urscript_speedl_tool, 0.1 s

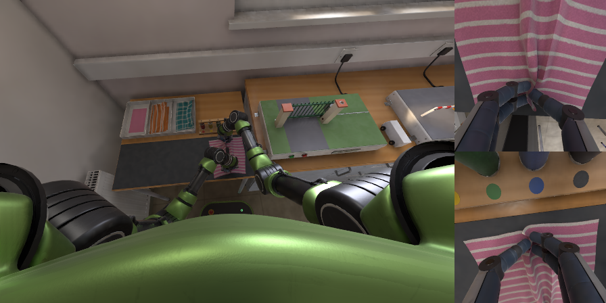R -12 859 461, 1 100 0, 100 -1 7, 0, tips 0 -8 147, 12 8 148, -12 8 148. L 13 862 271, 0 100 0, 100 0 7, 0, tips 0 5 143, 12 -7 145, -12 -8 145. Base. Head -3 66. Camera 877, 0 91 41, 100 0 0

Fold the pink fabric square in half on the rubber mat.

speedl(in_tool([0.000, 0.000, 0.000, 0.00, 0.00, 0.00]), a=5) # right
rq_move(254) # right
set_thumb([0.000, 0.036, -0.016]) # right
set_index([0.000, -0.031, -0.011]) # right
set_middle([0.000, -0.027, -0.011]) # right
speedl(in_tool([0.000, 0.000, 0.000, 0.00, 0.00, 0.00]), a=5) # left
rq_move(255) # left
set_thumb([0.000, 0.000, 0.000]) # left
set_index([0.000, 0.000, 0.000]) # left
set_middle([0.000, 0.000, 0.000]) # left
set_base([0.000, 0.000, 0.00])
set_head([0.00, 0.00])
